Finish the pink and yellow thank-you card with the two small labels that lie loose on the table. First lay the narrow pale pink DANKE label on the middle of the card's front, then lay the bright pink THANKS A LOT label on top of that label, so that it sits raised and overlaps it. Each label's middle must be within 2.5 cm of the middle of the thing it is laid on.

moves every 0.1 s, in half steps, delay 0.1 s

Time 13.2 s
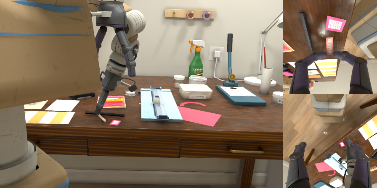C516 R483529410500600500429500570126t500426646i500574647e520449375 L468574449463593499500499400013t500515631i500486631e451476450

L506474501t500489493i500519488
L505466507500500496500t500490494i500517490e497468508
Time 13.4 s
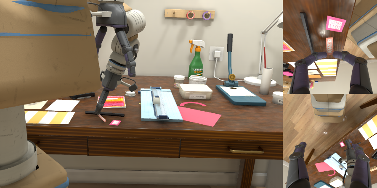C516 R483529410500600500429500570126t500426646i500574647e520449375 L468573449463593499500499400013t500515631i500486631e451474450

L502462516501498490500t500491495i500515491e485456525
L504462539501496486500t500492495i500514492e474462538
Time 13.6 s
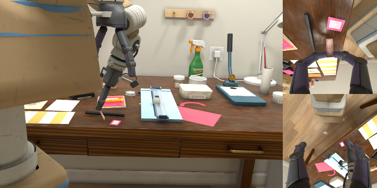C516 R483529410500600500429500570126t500426646i500574647e520449375 L469569450465594500500500400013t500515631i500486631e450469453

L508466561502496484500i500513492
L510476577502496482500t500493495
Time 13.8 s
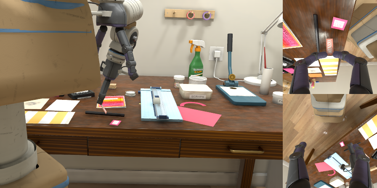C516 R483529410500600500429500570126t500426646i500574647e520449375 L470566455470595500502500400013t500516631i500486631e446466458

L515480590502494478500i500512493
L515490592500494478500
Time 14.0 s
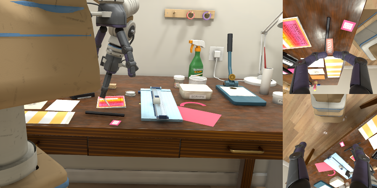C516 R483529410500600500429500570126t500426646i500574647e520449375 L472563465477597500504501400013t500516631i500486631e442463462

L514496596502494478500i500511494
L515502594502494476500t500493496
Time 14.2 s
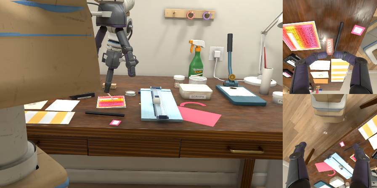C516 R483529410500600500429500570126t500426646i500574647e520449375 L474563475485599499506500400013t500516631i500486631e438464466

L513510588502496478500
L512516578504496484500
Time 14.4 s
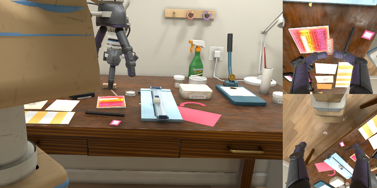C516 R483529410500600500429500570126t500426646i500574647e520449375 L476564486493600499509500400013t500516631i500486631e435466468

L512520564503498490500
L508524543
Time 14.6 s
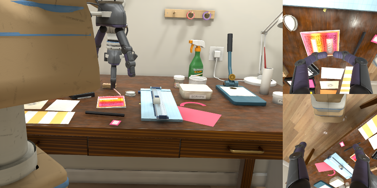C516 R483529410500600500429500570126t500426646i500574647e520449375 L477566494498600500510500401013t500516631i500486631e437470467

L502524524
L487520505502500498500
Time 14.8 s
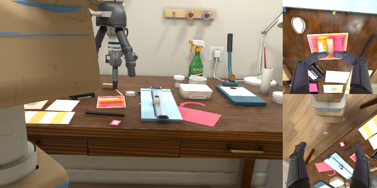C516 R483529410500600500429500570126t500426646i500574647e520449375 L478569499499600500510500400013t500516631i500486631e439475465

L472516495
L469516493
